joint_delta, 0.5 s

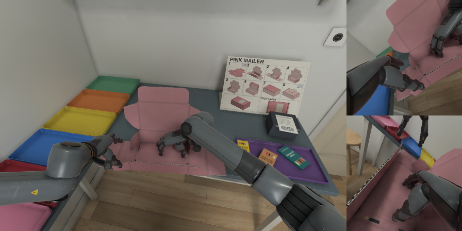R joints 47 18 -50 79 68 -64 -37, 560 83 798, 1 1 -100, 4 100 1, 80, tips 17 -2 124, 28 93 125, 6 95 124, -17 95 121. L joints 10 103 -51 139 5 -43 102, 455 288 883, 15 -4 -99, -98 -10 -14, 81, tips 50 -15 124, 30 -113 121, 6 -111 124, -19 -118 116. Torso joints 636. Base. Head 9 41. Camera 130 12 1399, 75 11 -66, 15 -99 0

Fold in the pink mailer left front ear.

R499493493478500504490485t500508501i500498500m500499501r500500500 L497477494484492498491503t466514499i498516504m500514500r502521504 T499 B500500500 E500500
